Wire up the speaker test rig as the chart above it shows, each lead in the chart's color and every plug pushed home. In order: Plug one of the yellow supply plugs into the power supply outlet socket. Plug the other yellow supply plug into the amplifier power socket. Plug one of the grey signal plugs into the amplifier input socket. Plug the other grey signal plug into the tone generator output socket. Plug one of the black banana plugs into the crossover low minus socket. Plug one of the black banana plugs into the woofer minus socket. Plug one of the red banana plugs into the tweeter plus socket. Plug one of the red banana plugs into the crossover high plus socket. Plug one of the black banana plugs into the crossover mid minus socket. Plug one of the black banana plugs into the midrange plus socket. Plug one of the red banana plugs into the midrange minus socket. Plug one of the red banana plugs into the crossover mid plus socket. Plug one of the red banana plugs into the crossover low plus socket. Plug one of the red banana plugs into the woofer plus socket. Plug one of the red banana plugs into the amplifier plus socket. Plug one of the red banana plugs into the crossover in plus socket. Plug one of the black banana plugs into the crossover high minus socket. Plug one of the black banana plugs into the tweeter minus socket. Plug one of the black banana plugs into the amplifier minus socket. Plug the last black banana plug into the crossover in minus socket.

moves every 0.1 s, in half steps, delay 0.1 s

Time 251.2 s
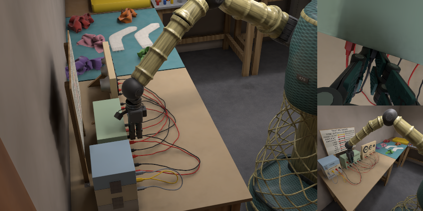C536 R470769564499600500477499597013e549640623

hold
R494498500
R500500500501500502512
hold
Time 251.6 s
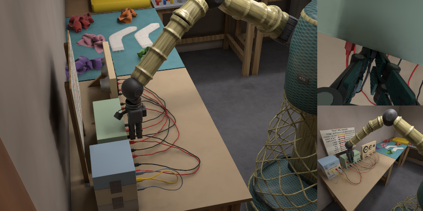C536 R470769564499600500476500597013e549640623

R503498501500500500500
R503498501
R502496499
R508486498
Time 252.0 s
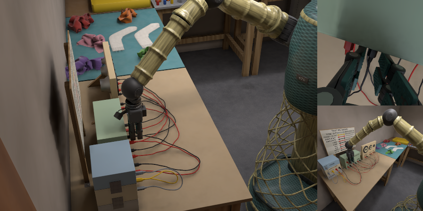C536 R470769565499600500476500597025e549640623

R519472500500500500540
R541452510500500500540
R562440516500500500540
R583436518500502500522
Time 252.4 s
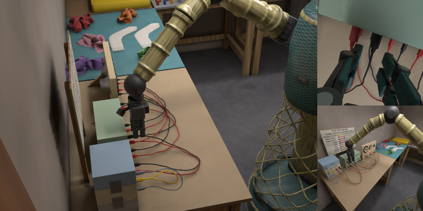C536 R475763565499600500476500597048e552634625

R598444519
R608452522500502500500
R610458524
R605466521501502497500
